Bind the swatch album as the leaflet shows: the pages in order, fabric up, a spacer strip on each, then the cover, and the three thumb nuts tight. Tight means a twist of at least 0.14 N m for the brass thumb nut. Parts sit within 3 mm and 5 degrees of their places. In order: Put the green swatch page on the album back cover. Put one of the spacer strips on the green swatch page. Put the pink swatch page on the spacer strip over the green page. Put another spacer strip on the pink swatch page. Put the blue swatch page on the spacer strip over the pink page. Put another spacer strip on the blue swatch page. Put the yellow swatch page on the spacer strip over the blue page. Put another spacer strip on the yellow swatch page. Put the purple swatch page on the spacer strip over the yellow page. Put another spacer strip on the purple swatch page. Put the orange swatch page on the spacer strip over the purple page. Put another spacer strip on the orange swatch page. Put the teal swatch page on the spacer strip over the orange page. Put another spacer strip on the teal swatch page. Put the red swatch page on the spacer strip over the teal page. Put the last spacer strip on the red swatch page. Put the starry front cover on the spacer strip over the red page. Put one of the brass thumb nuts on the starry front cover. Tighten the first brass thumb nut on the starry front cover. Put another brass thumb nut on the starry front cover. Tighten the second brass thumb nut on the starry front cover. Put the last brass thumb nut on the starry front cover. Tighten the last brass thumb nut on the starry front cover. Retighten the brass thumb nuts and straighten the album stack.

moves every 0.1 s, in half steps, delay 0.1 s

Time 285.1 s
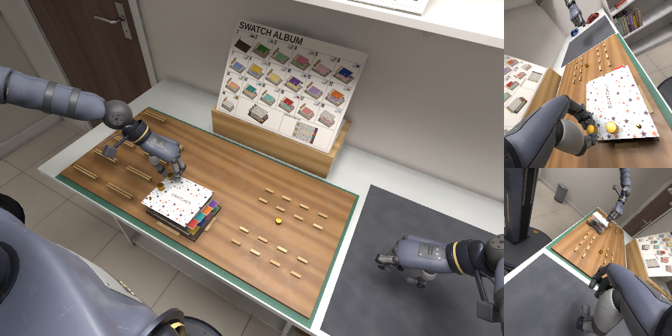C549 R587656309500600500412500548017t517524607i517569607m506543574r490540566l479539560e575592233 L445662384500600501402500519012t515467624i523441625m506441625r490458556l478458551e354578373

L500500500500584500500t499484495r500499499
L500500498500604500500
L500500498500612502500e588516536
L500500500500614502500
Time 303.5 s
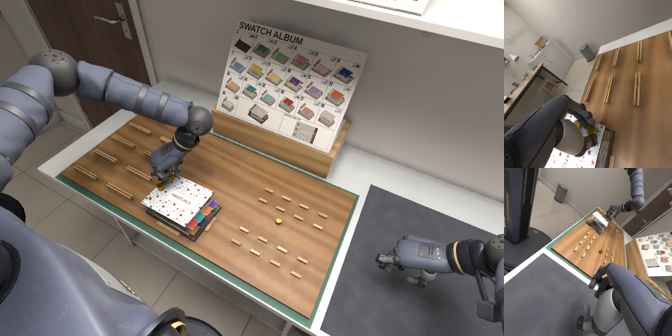C549 R588656309500600500412500548017t517524607i517569607m506543574r490540566l479539560e575592234 L445662384501600499596500529015t515469624i524439625m506439626r490457556l478459551e400582385

L498498500500408500500
L498498500500398500500i500497500m500497500r500501501l500500501
L498500500500394500500r500502503l500501504e440512498
L498502500500392500500r500503504l500501503
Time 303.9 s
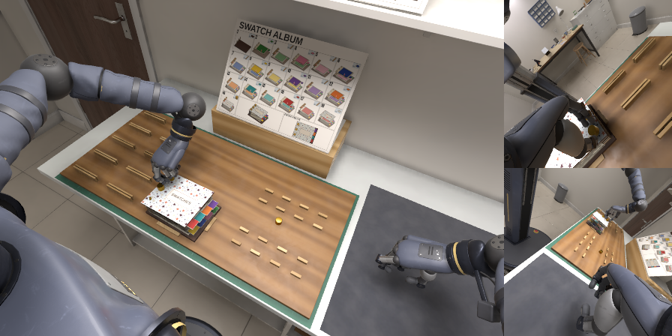C549 R588656309500600500412500548017t517524607i517569607m506543574r490540566l479539560e575592233 L445662384501600500550500587022t515472624i524435625m506434626r490457557l478459551e390585384

L500500502500392500500r500501506l501502505e419504489
L500500500500394498500r500501505l501500503
L498500500500394498500r500501503l500500503e406498477
L496500497500392498500r500500502l500500502
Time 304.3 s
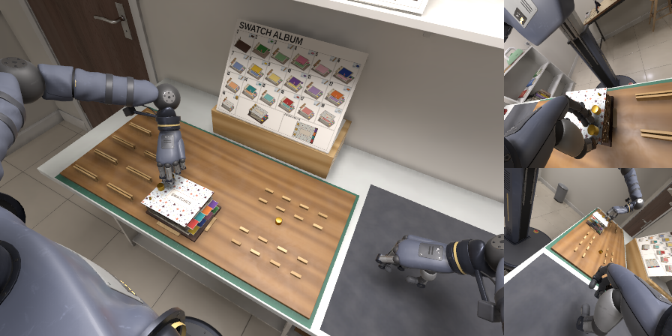C549 R588656309500600500412500548017t517524607i517569607m506543574r490540566l479539560e575592234 L446662384500600501481499598023t515472624i524434625m506434626r490460563l478460556e377586382

L498498500500392500500r500500502e411488468
L498500500500396500500
Re500502500 L500498500502410498500r500500502l501500501e439480470
Re500504500 L500498498502424498500e459470478
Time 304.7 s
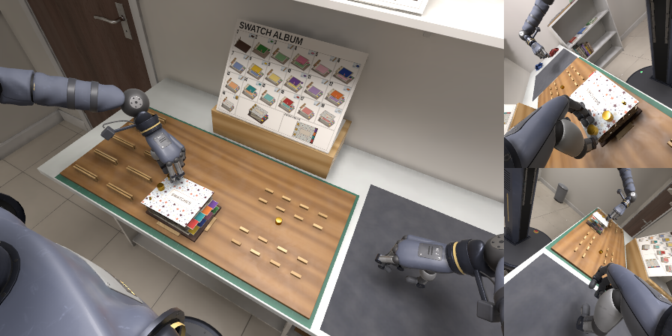C549 R588656309500600500412500548017t517524607i517569607m506543574r490540566l479539560e575592234 L445662384499600500416499555023t515472624i524434625m506434626r490460565l478460558e359584376

L500500498502432498500
L500502498500438498500l500501501
L500502498500444498500e485494490
L500502498500448500500e481520489
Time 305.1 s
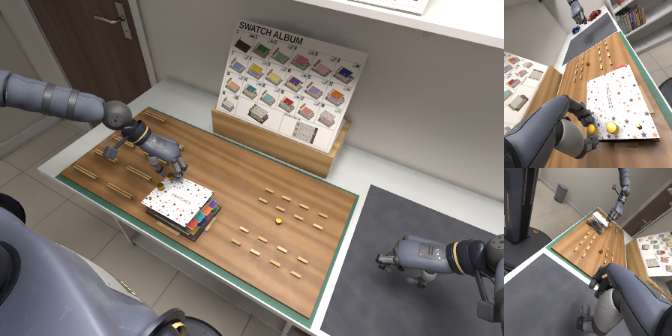C549 R588656309500600500412500548017t517524607i517569607m506543574r490540566l479539560e575593233 L445662384500600501400500500023t515472624i524434625m506434626r490460566l479461559e351578372

L500502500500454500500
L500502502500464500500
L500500502500480500500
hold
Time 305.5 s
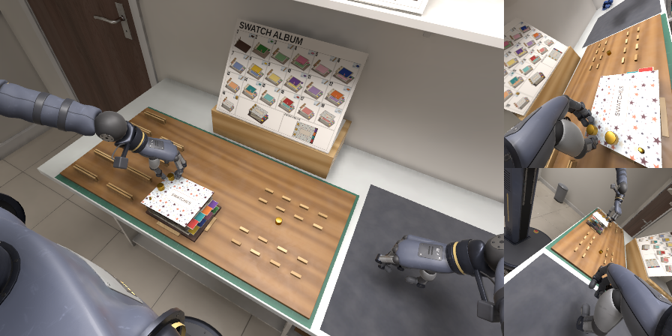C549 R588656309500600500412500548017t517524607i517569607m506543574r490540566l479539560e575593233 L445662384499600500404500472023t515472624i524434625m506434626r490460566l479461560e349582370

hold
L500502502501500494500t500496500i500504500m500505500
L498502502504500488500t500495500i500505500m500506500
L498502502503500490500i500505500m500506500
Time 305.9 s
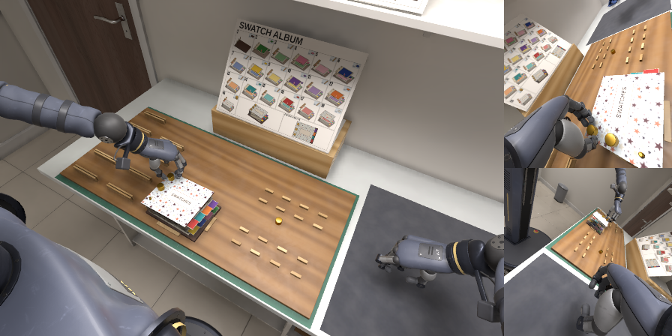C549 R588656309500600500412500548017t517524607i517569607m506543574r490540566l479539560e575593233 L445662384501600501405501469022t515472624i524435625m506435626r490460566l479461560e348583370

L498502500501502496500t500501500i500505500m500506500
L500502500500518500500i500501500m500506500
Re500500500 L500502502500538502500t501493498i499503499m500503498r500500499e511484508
L500502502500546500500t502481494i498508497m499508495r500500497l500499498
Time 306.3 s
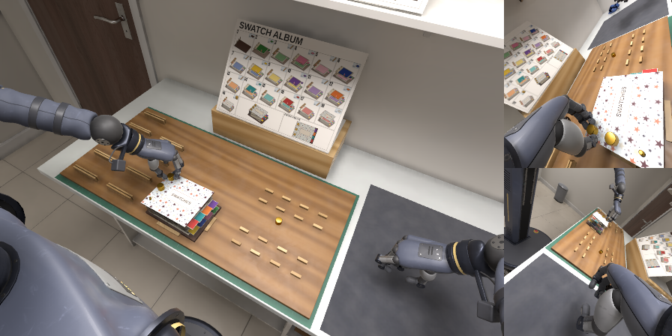C549 R588656309500600500412500548017t517524607i517569607m506543574r490540566l479539560e575593233 L445663384505600502403506475015t515471624i524440626m507441627r490460566l479461560e347583369

L500500502500546500500t503471489i497514495m499512493l501500497e507508507
L500498502500548500500t502474490r500500497l501499497
L502498500500550500500t501479493i498512496m500509496r500500497l501499497
L504498501500552500500t501477491i498515494m499510495r500500497
